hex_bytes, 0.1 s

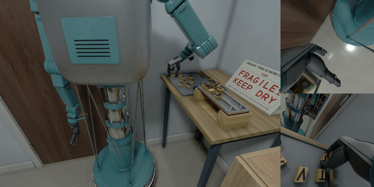R 224 441 977, 0 100 0, -98 0 22, 12, tips 15 27 124, 15 65 125, 7 44 68. L -435 726 611, -4 57 -82, 25 -79 -56, 96, tips 15 12 123, 21 -106 124, 4 -106 125. Base. Camera 1268, -1 52 85, 100 3 0

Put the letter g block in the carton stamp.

8017FF7B4800800800FFF800800800800800800800800800800800800800800800000800800800800800800800800800800800800
